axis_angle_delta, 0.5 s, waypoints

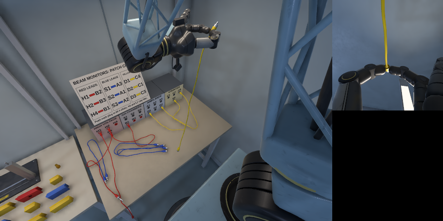R 461 -248 748, -17 -99 3, 99 -17 0, 6, tips 0 -17 159, 30 124 158, 0 12 159, -30 126 156. Camera 142 217 952, 51 -42 -75, -64 -77 0

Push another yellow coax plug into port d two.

position: 0.0 -0.1 1.5; rotation: -0.98 0.15 -0.11 0.4; gripper: 0.0; thumb: 0.0 1.6 -1.1; index: 0.0 0.2 -0.2; middle: 0.0 -2.4 -1.6; ring: 0.0 0.1 -0.1
